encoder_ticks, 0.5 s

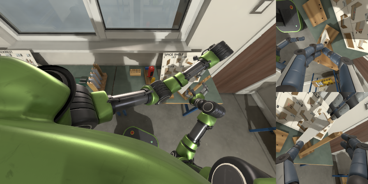R joints 9 -7 132 29 -91 23, 567 -223 252, 95 1 -32, 26 -62 74, 100, tips 0 -59 146, 12 58 146, -12 57 146. L joints -38 55 63 -18 -85 -154, 651 -194 306, -5 0 -100, 99 -15 -5, 0, tips 0 9 145, 12 -4 145, -12 -8 147. Torso joints 584. Base. Camera 93 24 831, 43 19 -88, 40 -92 0
2151,1973,3550,2377,1010,2311,100,0,-59,146,12,58,146,-12,57,146,1610,2678,2764,1848,1083,301,0,0,9,145,12,-4,145,-12,-8,147,584,0,0,2048

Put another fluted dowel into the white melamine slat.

2151,1973,3551,2377,1010,2311,100,0,-59,146,12,58,146,-12,58,146,1610,2676,2764,1848,1083,301,20,0,23,146,12,-20,147,-12,-22,147,584,0,0,2048
